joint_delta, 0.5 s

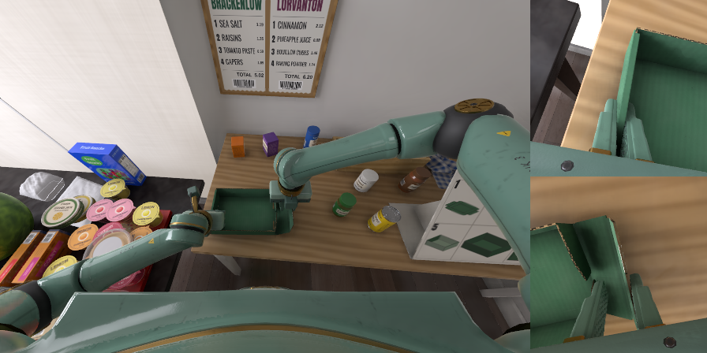R joints 89 20 -115 106 99 -81 114, 378 -73 67, 0 -4 -100, -1 -100 4, 26. L joints 16 41 -56 126 28 -96 93, 375 175 25, 58 1 -82, -2 -100 -2, 6. Torso joints 382. Base. Head 0 54. Camera 123 0 589, 58 0 -81, 0 -100 0

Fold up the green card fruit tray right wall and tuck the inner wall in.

R519542521536514513480506 L500497497493496502499499 B500500500
